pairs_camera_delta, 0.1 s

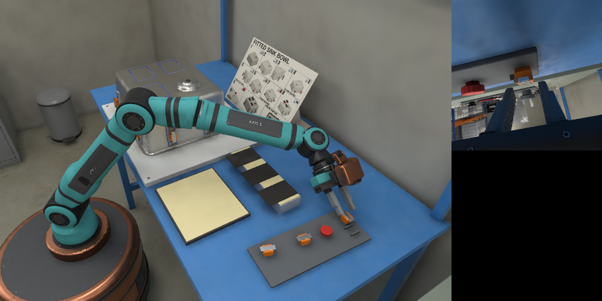R 357 174 1006, 38 89 -26, 90 -28 34, 34. Base. Camera 794, 0 -78 -63

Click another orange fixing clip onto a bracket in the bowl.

position x=+4 y=+11 z=+5 rotation rx=+0.0 ry=+0.3 rz=+0.4 | base forward=+0 left=+0 turn_left=+0.0
